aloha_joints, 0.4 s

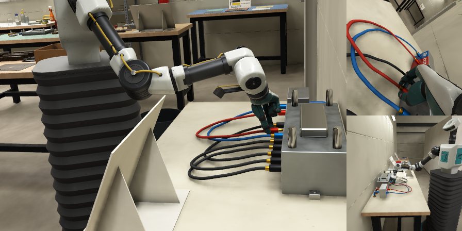R joints 20 38 79 68 -78 -80, 502 -417 54, 25 -11 -96, 39 92 0, 11, tips 14 32 124, 24 56 125, 6 59 125, -10 42 56, -22 42 51. Torso joints 447. Base. Camera 57 -1669 521, 12 95 -29, 98 -15 -9
[0.356, 0.666, 1.370, 1.189, -1.356, -1.397, 0.11, 0.014, 0.032, 0.124, 0.024, 0.056, 0.125, 0.006, 0.059, 0.125, -0.010, 0.042, 0.056, -0.022, 0.042, 0.051, 0.447, 0.000, 0.000, 0.000]

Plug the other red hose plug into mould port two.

[0.403, 0.647, 1.311, 1.169, -1.368, -1.427, 0.00, 0.017, 0.057, 0.115, 0.021, 0.045, 0.120, 0.006, 0.047, 0.120, -0.011, 0.042, 0.057, -0.021, 0.042, 0.051, 0.447, 0.000, 0.000, 0.000]
